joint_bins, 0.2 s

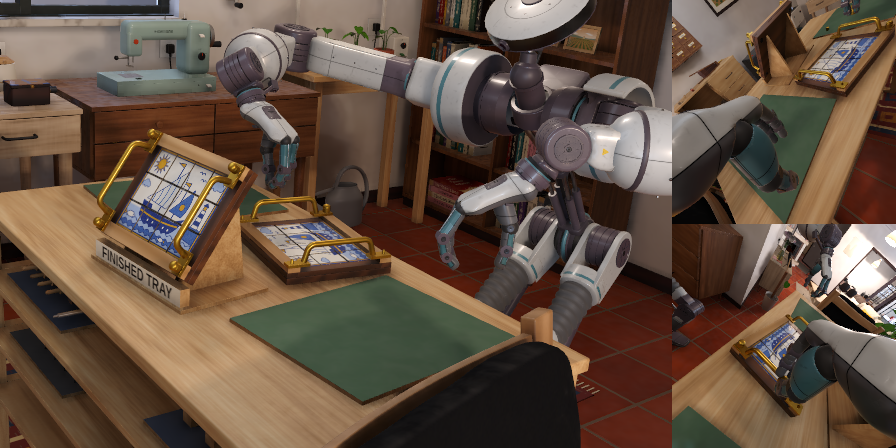R joints -32 109 71 108 129 -66 -59, 644 -303 119, 3 3 -100, 4 100 4, 7, tips 21 39 154, 30 66 154, 5 67 155. L joints 145 71 -103 118 96 -54 3, 679 257 122, 0 0 -100, -71 70 0, 66, tips 21 -15 153, 30 -101 155, 5 -101 154. Torso joints 288. Base. Camera 1997 1104 693, -70 -63 -32, -69 72 8

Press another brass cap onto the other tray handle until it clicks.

130 136 125 139 124 143 144 1 128 128 128 128 128 128 128 128 128 128 128 128 128 128 128 128 141 128 128 128 128 128 128 128 128 128 128 128 128 128
